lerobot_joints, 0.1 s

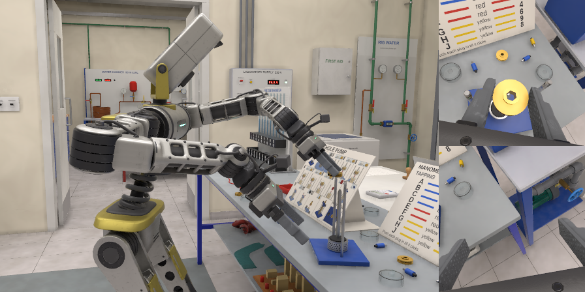R joints 79 90 -90 128 47 -49 -125, 453 -360 187, 72 0 -69, 0 -100 0, 110. L joints 103 13 -103 90 -121 60 73, 577 -39 255, 69 -20 -70, -29 -96 0, 41. Torso joints 405. Base. Camera 382 -1194 476, -12 98 -13, 99 13 1
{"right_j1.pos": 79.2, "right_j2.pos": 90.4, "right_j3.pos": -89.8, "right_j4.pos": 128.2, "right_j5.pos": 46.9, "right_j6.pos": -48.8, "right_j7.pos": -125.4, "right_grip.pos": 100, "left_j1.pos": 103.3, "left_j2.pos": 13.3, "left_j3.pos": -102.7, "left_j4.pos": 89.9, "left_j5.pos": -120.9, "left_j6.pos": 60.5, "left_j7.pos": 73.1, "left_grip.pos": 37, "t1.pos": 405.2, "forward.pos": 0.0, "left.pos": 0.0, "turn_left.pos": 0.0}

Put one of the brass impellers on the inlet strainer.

{"right_j1.pos": 79.2, "right_j2.pos": 90.4, "right_j3.pos": -89.8, "right_j4.pos": 128.2, "right_j5.pos": 46.9, "right_j6.pos": -48.8, "right_j7.pos": -125.4, "right_grip.pos": 100, "left_j1.pos": 101.0, "left_j2.pos": 11.9, "left_j3.pos": -103.4, "left_j4.pos": 86.1, "left_j5.pos": -122.1, "left_j6.pos": 58.0, "left_j7.pos": 71.6, "left_grip.pos": 29, "t1.pos": 405.2, "forward.pos": 0.0, "left.pos": 0.0, "turn_left.pos": 0.0}
